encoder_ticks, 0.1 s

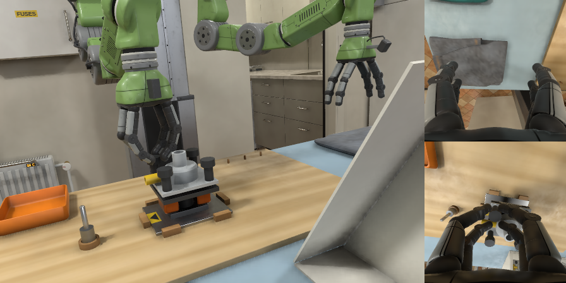R joints -3 -1 57 57 120 148 22, 533 -175 125, 0 0 -100, -19 98 0, 10, tips 19 -13 147, 18 13 146, -18 13 147, -18 -13 146. L joints 25 -10 78 43 123 145 -173, 478 386 153, 0 0 -100, 0 -100 0, 126, tips 18 74 147, 18 -74 147, -18 -74 147, -18 74 147. Torso joints 789. Base. Camera 1091 -290 280, -89 38 -25, 41 91 -9
2015,2036,2697,2693,3411,3732,2293,10,19,-13,147,18,13,146,-18,13,147,-18,-13,146,2337,1937,2930,2542,3442,3693,81,126,18,74,147,18,-74,147,-18,-74,147,-18,74,147,789,0,0,2048

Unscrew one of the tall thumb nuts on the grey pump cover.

2016,2066,2628,2753,3368,3784,2583,11,19,-13,147,18,14,147,-18,13,147,-18,-14,146,2337,1938,2930,2541,3442,3693,81,126,18,74,147,18,-74,147,-18,-74,147,-18,74,147,789,0,0,2048
